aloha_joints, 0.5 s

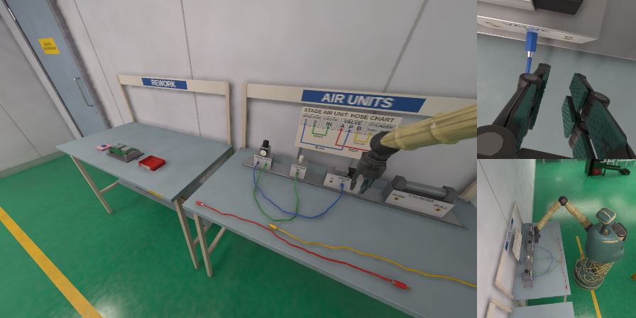R joints 141 24 10 98 -40 -42 38, 804 -343 112, 15 -3 -99, -30 -95 -2, 27. Torso joints 580. Base. Camera 136 24 600, 81 24 -54, 28 -96 0
[2.469, 0.420, 0.180, 1.709, -0.693, -0.734, 0.667, 0.24, 0.580, 0.000, 0.000, 0.000]

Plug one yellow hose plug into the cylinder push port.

[2.664, 0.410, -0.130, 1.942, -0.733, -0.435, 0.956, 0.27, 0.581, 0.000, 0.000, 0.000]
